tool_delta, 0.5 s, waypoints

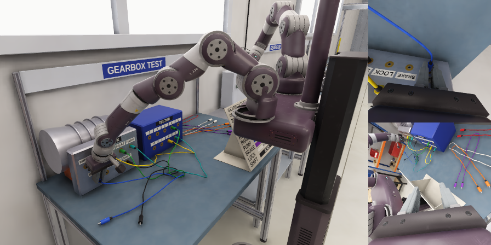R 323 217 1277, -54 68 -50, -14 51 85, 50. L -329 510 735, -32 91 26, -62 0 -78, 12. Base. Camera 1431, 0 36 93, 100 0 0

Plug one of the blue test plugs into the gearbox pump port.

R501500500500500500500 L489500504500499500488 B500500500
